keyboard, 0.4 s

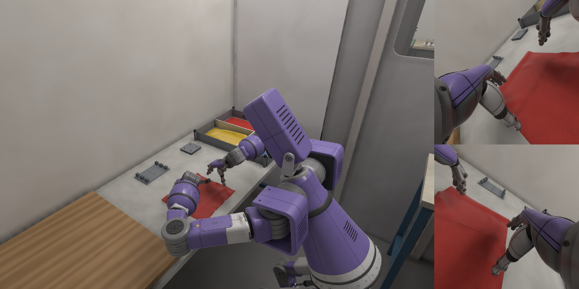R -26 885 1106, -8 99 6, -71 -10 70, 96, tips 15 -10 124, 21 104 125, 4 104 125, -13 105 122. L -171 888 982, -6 99 8, 44 10 -89, 96, tips 16 10 123, 21 -104 124, 4 -104 125, -13 -104 122. Base. Camera 1760, -1 52 85, 100 2 0

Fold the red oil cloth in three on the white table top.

R> a2 r9 w19 i2 q12 j1 index 0 -1 0 L> d15 r13 s24 i2 q13 j1 x1 thumb -1 -1 0 index 0 -1 1 middle 0 1 0
